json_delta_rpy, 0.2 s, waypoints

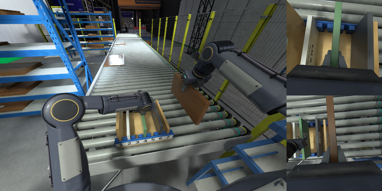R 492 -230 554, 41 7 -91, 17 -98 1, 18. L 540 13 326, 48 8 -87, 16 -99 0, 18. Base. Head 0 37. Camera 61 -1 837, 80 0 -61, 0 -100 0

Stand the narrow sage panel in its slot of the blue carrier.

{"right": {"position": {"x": -0.5, "y": 0.1, "z": 1.5}, "grip": 0.00}, "left": {"position": {"x": -2.6, "y": -0.6, "z": -6.7}, "rotation": {"roll": 0.0, "pitch": 1.1, "yaw": 0.0}, "grip": 0.00}, "base": {"forward": 0.1, "left": 0.0, "turn_left": 0.0}}
